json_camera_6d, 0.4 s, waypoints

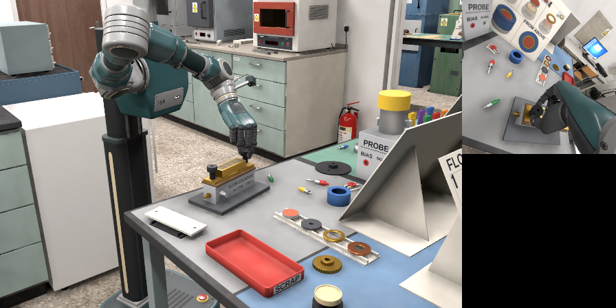R 37 -7 1225, 2 94 34, 56 27 -79, 11, tips 16 29 124, 15 66 126, 6 44 70, -10 41 63, -21 40 56. Base. Camera 524, -2 -94 -34
{"arm": {"position": [0.037, -0.007, 1.225], "rotation": [0.831, -0.208, 0.516, 0.556, 0.271, -0.786], "gripper": 0.011, "thumb": [0.016, 0.029, 0.124], "index": [0.015, 0.066, 0.126], "middle": [0.006, 0.044, 0.070], "ring": [-0.010, 0.041, 0.063], "little": [-0.021, 0.040, 0.056]}, "base": [0.000, 0.000, 0.000]}

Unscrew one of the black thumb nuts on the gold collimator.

{"arm": {"position": [0.037, -0.007, 1.225], "rotation": [0.831, -0.208, 0.516, 0.556, 0.271, -0.786], "gripper": 0.000, "thumb": [0.010, 0.045, 0.121], "index": [0.020, 0.051, 0.122], "middle": [0.006, 0.044, 0.070], "ring": [-0.010, 0.041, 0.062], "little": [-0.021, 0.040, 0.056]}, "base": [0.000, 0.000, 0.000]}
